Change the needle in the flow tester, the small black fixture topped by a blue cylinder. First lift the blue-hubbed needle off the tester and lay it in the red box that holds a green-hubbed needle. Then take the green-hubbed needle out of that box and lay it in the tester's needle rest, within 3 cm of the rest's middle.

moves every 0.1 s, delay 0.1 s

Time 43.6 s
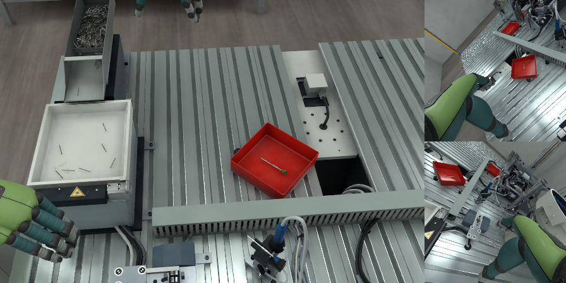C552 R437634316499600500599501489096t515488623i521606624m504606625r487607622l472604602e357615260 L479619429501600500401500512096t515512623i521394624m504394625r487393622l472396602e411605498

hold
Lm500502500
Li498500500m500519499r500511501l500502501
Li496500500m500544485r500542494l502524507
Li495500500m501555462r502563467l506554496
Lm502541456r503551448l507561468
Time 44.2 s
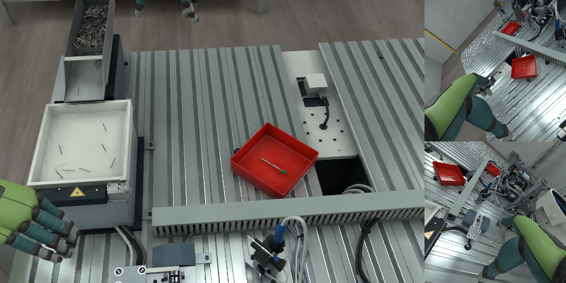C552 R437634316499600500599501489096t515488623i521606624m504606625r487607622l472604602e357615260 L479619429501600500401501512080t515512623i517394624m504439609r488437613l474423609e411605498

Li498500500m502517469l505539455
Ll501511465
Lm500501494l500500486
Lm500500496r500499495l501500495
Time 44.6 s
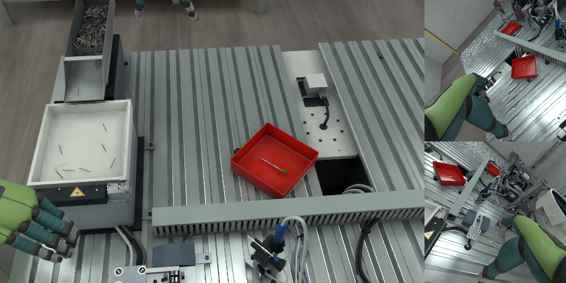C552 R437634316499600500599501489096t515488623i521606624m504606625r487607622l472604602e357615260 L479619429501600500401501512072t515512623i516395624m506456578r490461571l478462564e411605498

Lm500500497l501499496
L500501500r500500498l501500498
L501503499499499501500r500500499l500499499
L501505498498497502500e502504498
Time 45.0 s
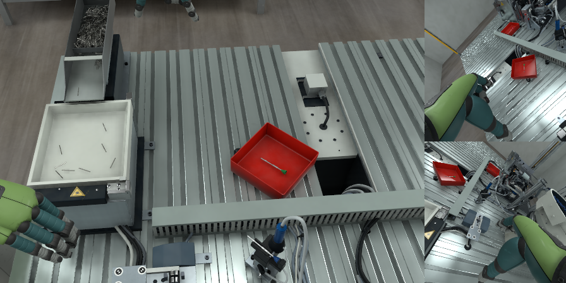C552 R437634316499600500599501489096t515488623i521606624m504606625r487607622l472604602e357615260 L479620429500600499401500512072t515512623i515395624m506456575r490460567l479462560e411605498

L502506497497497502500e503507497
L503508496497496502500e503507497
L503509495497495502500e504507496
L503510493496495503500e504509495
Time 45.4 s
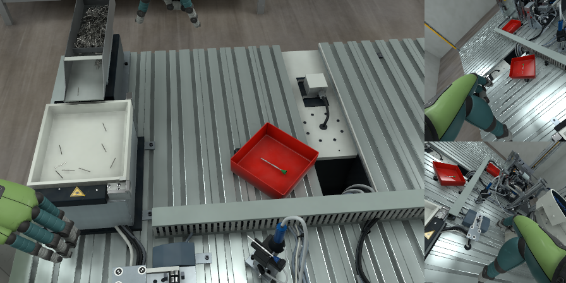C552 R437634316499600500599501489096t515488623i521606624m504606625r487607622l472604602e357615260 L480622427497600496400498506072t515512623i515395624m506456575r490460566l479461560e412607497

L503512492495495504500e505509494
L503513490495494504500e507510492
L504514487496494504500e509510491
L504513483496494504500e511509489
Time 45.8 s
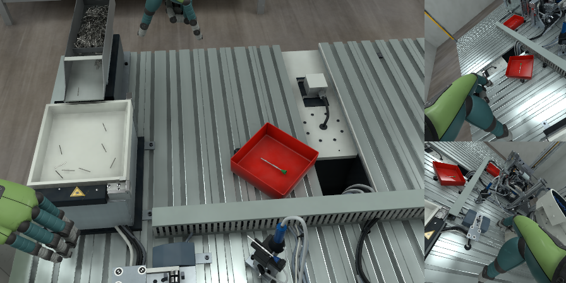C552 R437634316499600500599501489096t515488623i521606624m504606625r487607622l472604602e357615260 L482629422492599487400491497072t515512623i515395624m506456575r490460566l479461560e416612493

L504513481495494504500
L504513479495494504500
L504512477496494504500e514506485
L504511474497495503500e516502484
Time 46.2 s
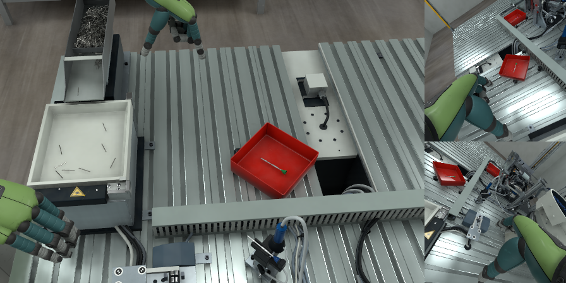C552 R437634316499600500599501489096t515488623i521606624m504606625r487607622l472604602e357615260 L483634413487597480402484489072t515512623i515395624m506456575r490460566l479461560e422616487

L504509473498495502500e517501483
L504508471498495502500e518500481
L504506472499495502500e518497481
L504504472500495501500e518494480
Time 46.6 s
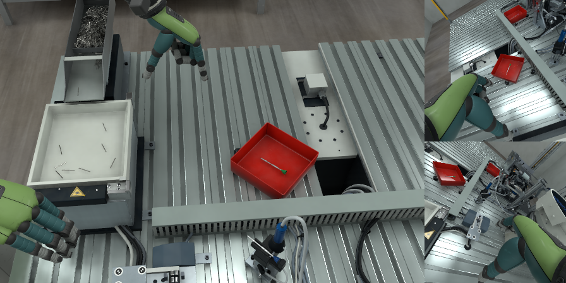C552 R437634316499600500599501489096t515488623i521606624m504606625r487607622l472604602e357615260 L485638401485596476404480481072t515512623i515395624m506456575r490460566l479461560e430616479

L503502472500495499500e518492481
L504500474501495498500e517490481
L504499476502495498500e517487481
L505497479502495498500e516485482
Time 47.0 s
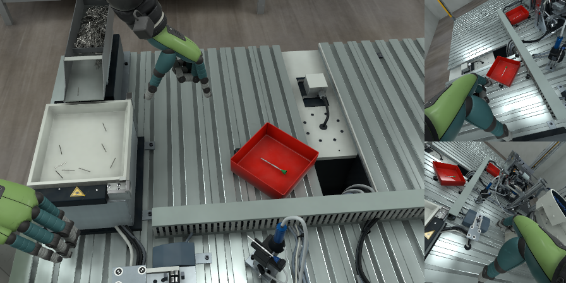C552 R437634316499600500599501489096t515488623i521606624m504606625r487607622l472604602e357615260 L487638391488596476405482474072t515512623i515395624m506456575r490460566l479461560e436613473

L505495481503496496500e514484483
L506494484503496495500e512483484
L506494486503495495500e511483486
L507493489503495495500e510482487
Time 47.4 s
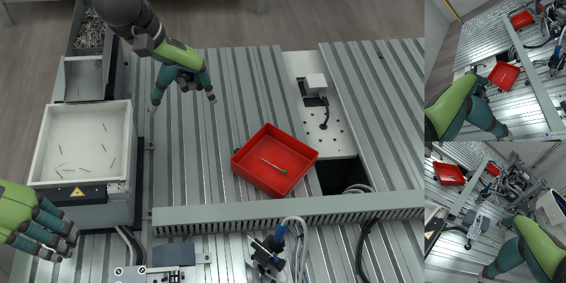C552 R437634316499600500599501489096t515488623i521606624m504606625r487607622l472604602e357615260 L490637383495598480406488467072t515512623i515395624m506456575r490460566l479461560e442606465

L506493491503496495500e508483489
L506492494503496495500e506484490
L506493495502496495500e505485492
L506493496502497496500e504486493
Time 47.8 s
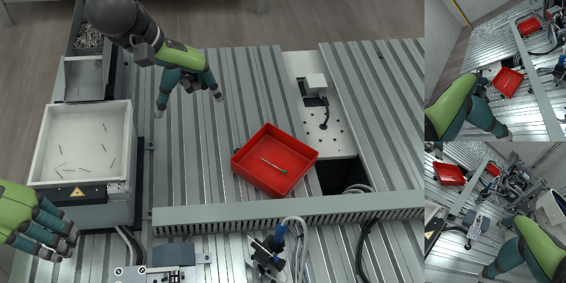C552 R437634316499600500599501489096t515488623i521606624m504606625r487607622l472604602e357615260 L493633380505599484408498460072t515512623i515395624m506456575r490460566l479461560e446597459

L505494498502497496500e503488494
L504495499501498497500e502491496
L503496499501499498500e501494497
L502498500501499499500e501497498
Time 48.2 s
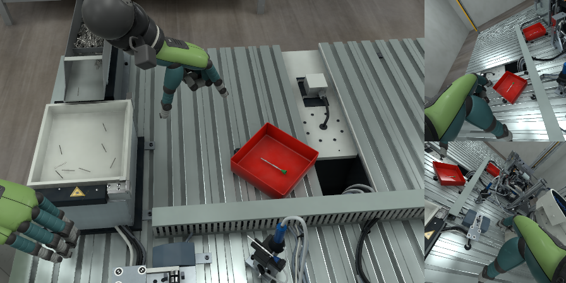C552 R437634316499600500599501489096t515488623i521606624m504606625r487607622l472604602e357615260 L495631379509599487410503457072t515512623i515395624m506456575r490460566l479461560e447593457

hold
L500500500
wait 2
L501504495499498500500t500498501i500502501
L503509488498496499500t500493501i500507501
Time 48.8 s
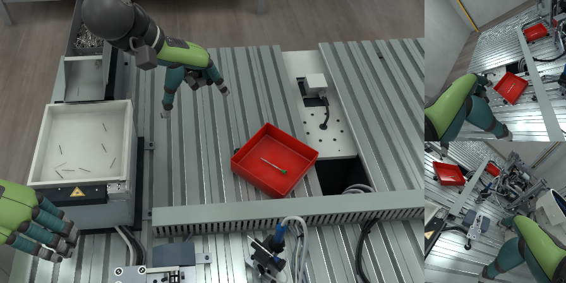C552 R437634316499600500599501489096t515488623i521606624m504606625r487607622l472604602e357615260 L495631379510599487410503456072t515512623i515395624m506456575r490460566l479461560e448593456

L506515479498494499500t500488501i500512501
L508520473498491499500t500486501i500512500
L510524467497489499500
L511528463496488499500i500508490
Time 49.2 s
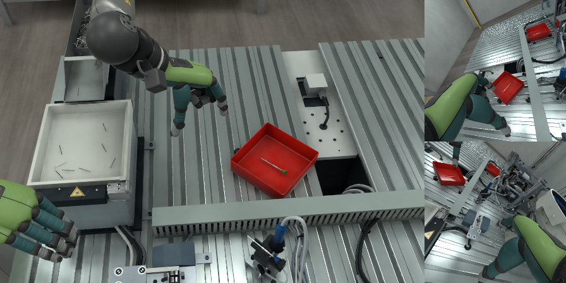C552 R437634316499600500599501489096t515488623i521606624m504606625r487607622l472604602e357615260 L499638369512598485416503446051t515498627i516409626m506456575r490460566l479461560e451598442

L511528463497488498500t500499497i500512483e505512455
L512529463497489498500t500496493i500510484e502512454
L514530465497490499500t500490485i501509491e499514456
L514534468497492499500t500490484i501510498e496516457
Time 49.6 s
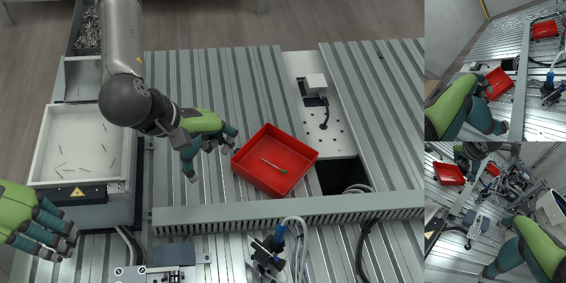C552 R437634316499600500599501489096t515488623i521606624m504606625r487607622l472604602e357615260 L504651353517597483427501432038t516493621i516423609m506456575r490460566l479461560e452603422

L515534472498494499500t501490488i502511500
L516534476499496499500t501490495i501512500
L515529481t501490499i500505500
L513524486t501490500i500505500
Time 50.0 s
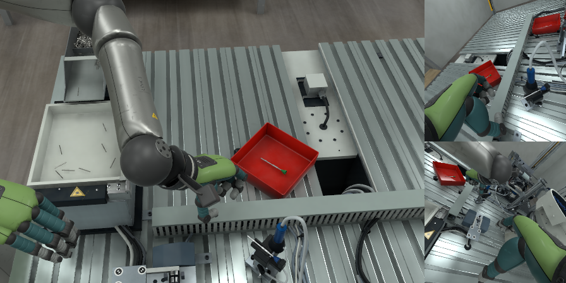C552 R437634316499600500599501489096t515488623i521606624m504606625r487607622l472604602e357615260 L511664342519597483432500426021t516481607i518434608m506456575r490460566l479461560e450609409

L510517491t501493500i501504500
L506512494t501492500
L503506498t500500499i501503499l500500499
Lt500496497i501508496m500500497r500500498l500500498
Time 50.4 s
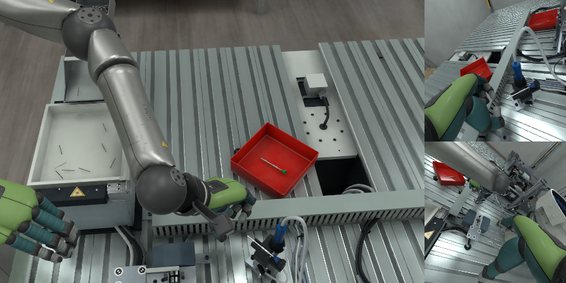C552 R437634316499600500599501489096t515488623i521606624m504606625r487607622l472604602e357615260 L515673338519597482432500426006t518469607i519440608m506456575r490460566l479461560e447613400

L501500501500499500500t500499500i499500500m500500499r499500500l500500499
Lt500497500i499498501r500500501l500500501
Lm500500502r500500501l500500501
Lt500499500m500500501
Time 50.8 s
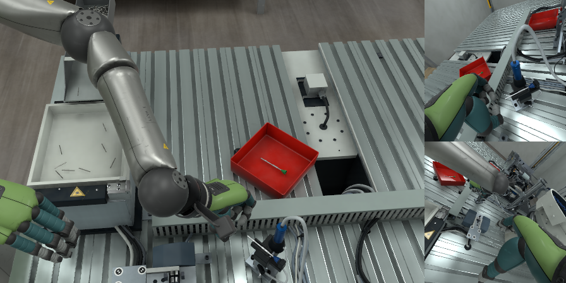C552 R437634316499600500599501489096t515488623i521606624m504606625r487607622l472604602e357615260 L515673338519597483433500426003t518467606i518442607m506456573r490460566l479461559e447613400

L500500499
L503503498
L507507496
L508509495
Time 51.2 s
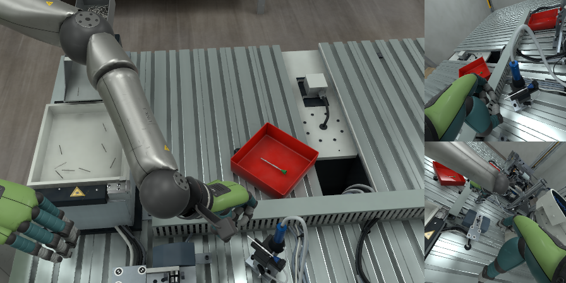C552 R437634316499600500599501489096t515488623i521606624m504606625r487607622l472604602e357615260 L516674337519597483433500426003t517466606i518441608m506456574r490460566l478461560e446613399

L508508495
L509507494
L508505494
L504502496
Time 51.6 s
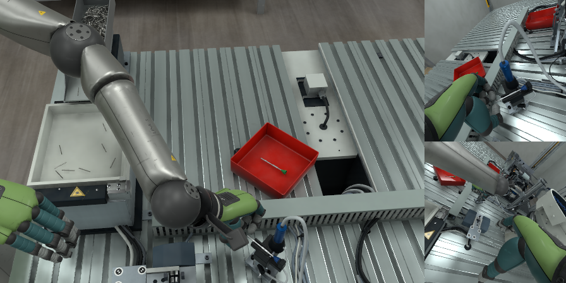C552 R437634316499600500599501489096t515488623i521606624m504606625r487607622l472604602e357615260 L521677335519597483433500426003t517466606i518441608m506456574r490460566l478461560e442614390

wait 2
L500500500
Lt500498500i500503500
Lt500495500i501505500
hold
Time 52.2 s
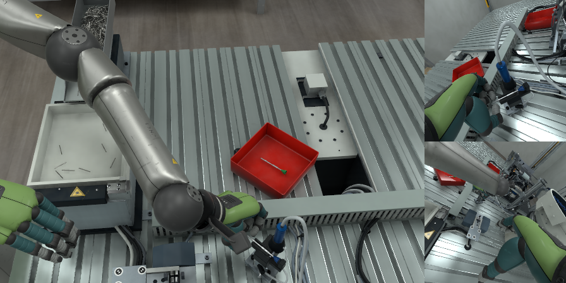C552 R437634316499600500599501489096t515488623i521606624m504606625r487607622l472604602e357615260 L521677334519597483433500426001t518465606i518442608m506456574r490460566l478461560e442614389

Li501505500
Li500505500
Lt500499500i500501500
Lt500501499i500501499m500500499r500500499
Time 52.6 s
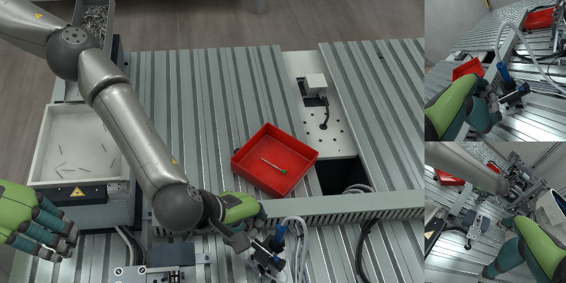C552 R437634316499600500599501489096t515488623i521606624m504606625r487607622l472604602e357615260 L521677334520597483433500426000t517462607i519447609m506456574r490460566l478461560e442614390

Lt500500498i500502498m500500497r500500497l501500497
Lt501498498i501504498
Lm500500497r500500497
Lt500498500m500500497r500500497l500500498
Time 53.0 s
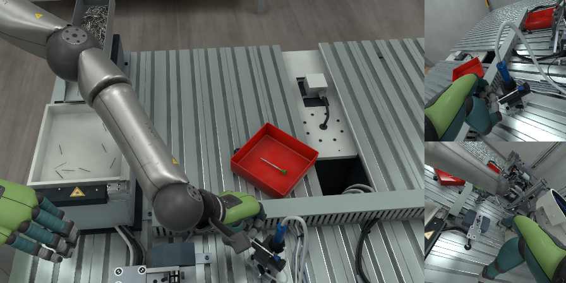C552 R437634316499600500599501489096t515488623i521606624m504606625r487607622l472604602e357615260 L521677334519597483433500426000t518462605i519448607m506456571r490460564l479461557e442614390

Lm500500497
Lm500500497r500499498l500499498
hold
L500498500r500499499
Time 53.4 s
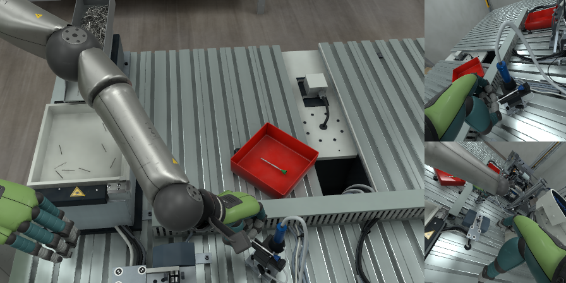C552 R437634316499600500599501489096t515488623i521606624m504606625r487607622l472604602e357615260 L521677334519597483433500426000t518461606i520448608m506456568r490460561l479460555e442614390

L500496500
L500493500
L500491500
L501489500
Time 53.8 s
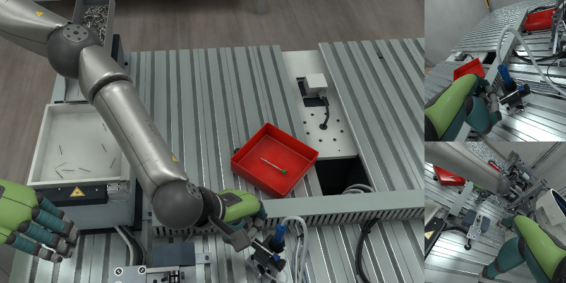C552 R437634316499600500599501489096t515488623i521606624m504606625r487607622l472604602e357615260 L521674334519597482433500426000t517461606i520449607m506456567r490459560l479460555e443613391

L501488501
L500492501t501498499i500502499
hold
hold
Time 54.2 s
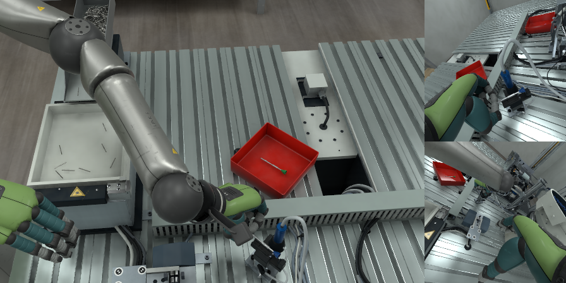C552 R437634316499600500599501489096t515488623i521606624m504606625r487607622l472604602e357615260 L521671335519597482433500426000t518461606i520449607m506456567r490459560l479460555e444612392

hold
L495499505e505497511
L489498512
L487497524500502500500
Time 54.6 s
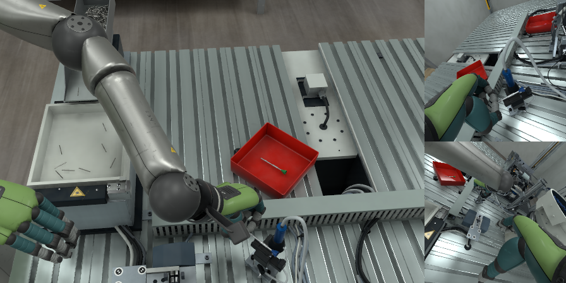C552 R437634316499600500599501489096t515488623i521606624m504606625r487607622l472604602e357615260 L519671337520596483433500426000t518461606i519449608m506456567r490459560l479460555e446611397

L489498533501505499500
L502501541502510498500
L515505543503514498500
L522506544503515498500e504495547
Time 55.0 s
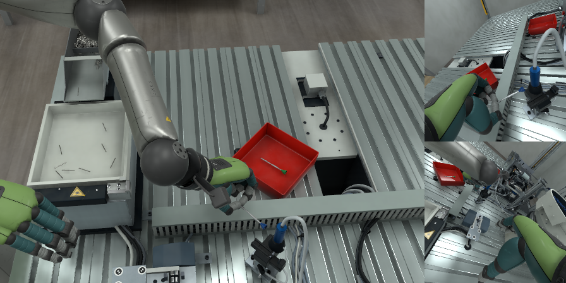C552 R437634316499600500599501489096t515488623i521606624m504606625r487607622l472604602e357615260 L518671351520596483425504434000t518461606i519449608m506456567r490459560l479460555e450612414

L524507543503516497500e502494544
L524507543503515497500e499496542
L523509544503515497500
L522515543503514498500
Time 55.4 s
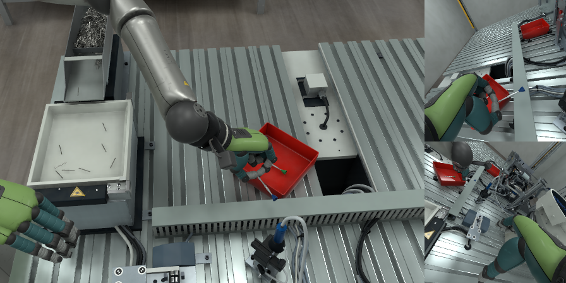C552 R437634316499600500599501489096t515488623i521606624m504606625r487607622l472604602e357615260 L529674373520596483411511455000t518461606i519449608m506456567r490459560l479460555e450610438

L519521540502511498500
L515526533501507498500
L509528525501503499500
L506524518e498506502
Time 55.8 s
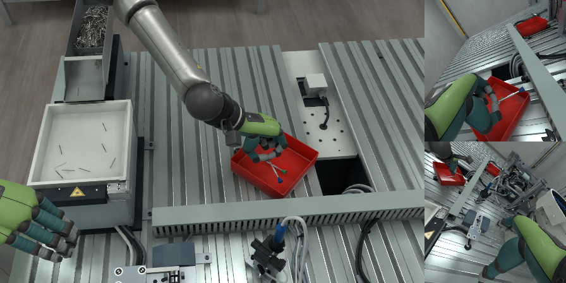C552 R437634316499600500599501489096t515488623i521606624m504606625r487607622l472604602e357615260 L535683386520596483407514466000t518461606i519449608m506456567r490459560l479460555e448612445

L503516510
L501508504
hold
hold
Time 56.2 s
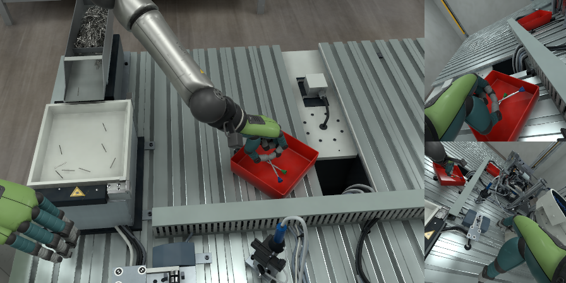C552 R437634316499600500599501489096t515488623i521606624m504606625r487607622l472604602e357615260 L536689390520596483407514466000t518461606i519449608m506456567r490459560l479460555e447614446

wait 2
L500505500
L500511500
L500516500
L500518500
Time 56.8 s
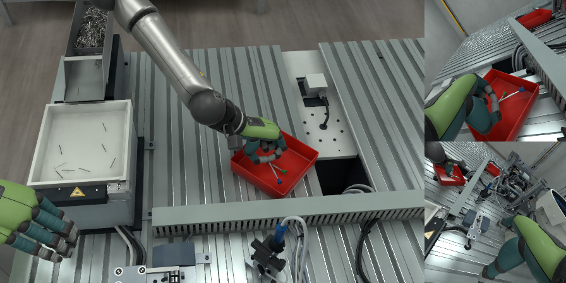C552 R437634316499600500599501489096t515488623i521606624m504606625r487607622l472604602e357615260 L536692390520597484407514466000t518461606i519449608m506456567r490459560l479460555e447616445

L500517500
L500512500
L500506500
hold
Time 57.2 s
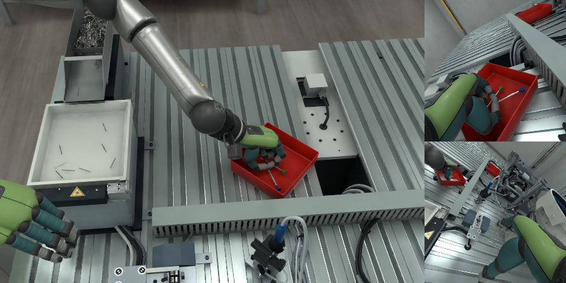C552 R437634316499600500599501489096t515488623i521606624m504606625r487607622l472604602e357615260 L536699390520597484407514466000t518461606i519449608m506456567r490459560l479460555e446620442

L500500500
hold
hold
L500502500
L500503500
